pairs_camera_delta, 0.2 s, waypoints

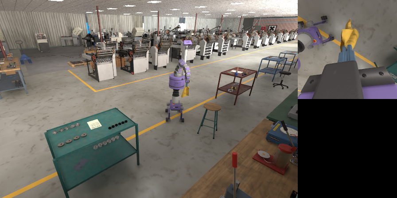R 695 -235 2883, 1 90 43, -8 43 -90, 2. Base. Camera 1256, 0 -90 -43

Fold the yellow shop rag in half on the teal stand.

position x=+2 y=+0 z=+0 rotation rx=+0.2 ry=-0.2 rz=+0.2 grip=-2 | base forward=-92 left=+74 turn_left=+4.2
